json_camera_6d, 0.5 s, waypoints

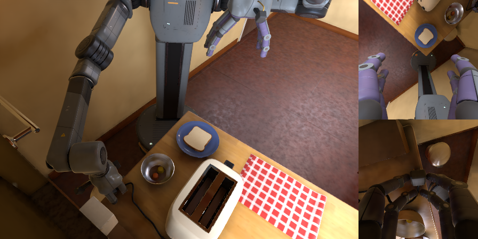R -240 253 779, 0 58 81, -65 -62 44, 36, tips 22 -27 176, 22 28 176, -22 12 176, -22 -12 176. L 180 -228 672, -8 62 78, -99 1 -11, 151, tips 22 88 176, 22 -88 176, -22 -88 176, -22 88 176. Camera 820, 8 -62 -78
{"right": {"position": [-0.240, 0.253, 0.779], "rotation": [-0.756, 0.531, -0.383, -0.654, -0.617, 0.438], "gripper": 0.036, "thumb": [0.022, -0.027, 0.176], "index": [0.022, 0.028, 0.176], "middle": [-0.022, 0.012, 0.176], "ring": [-0.022, -0.012, 0.176]}, "left": {"position": [0.180, -0.228, 0.672], "rotation": [0.079, 0.785, -0.615, -0.994, 0.013, -0.111], "gripper": 0.151, "thumb": [0.022, 0.088, 0.176], "index": [0.022, -0.088, 0.176], "middle": [-0.022, -0.088, 0.176], "ring": [-0.022, 0.088, 0.176]}}

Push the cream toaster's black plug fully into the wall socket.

{"right": {"position": [-0.240, 0.253, 0.779], "rotation": [-0.756, 0.531, -0.383, -0.655, -0.617, 0.438], "gripper": 0.017, "thumb": [0.022, -0.022, 0.175], "index": [0.022, 0.021, 0.175], "middle": [-0.022, 0.003, 0.175], "ring": [-0.022, -0.002, 0.175]}, "left": {"position": [0.180, -0.228, 0.672], "rotation": [0.079, 0.784, -0.615, -0.994, 0.013, -0.111], "gripper": 0.151, "thumb": [0.022, 0.088, 0.176], "index": [0.022, -0.088, 0.176], "middle": [-0.022, -0.088, 0.176], "ring": [-0.022, 0.088, 0.176]}}
